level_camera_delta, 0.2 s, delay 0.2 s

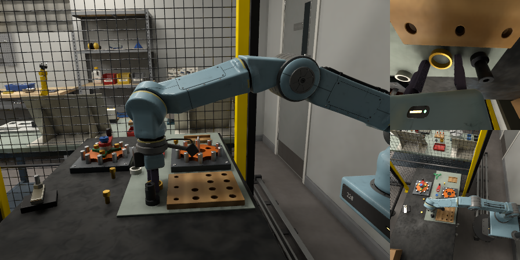R -101 301 600, 0 100 0, 32 0 -95, 52. Base. Camera 318, -1 27 96, 100 3 0

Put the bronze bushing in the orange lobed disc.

R499500502500500500496
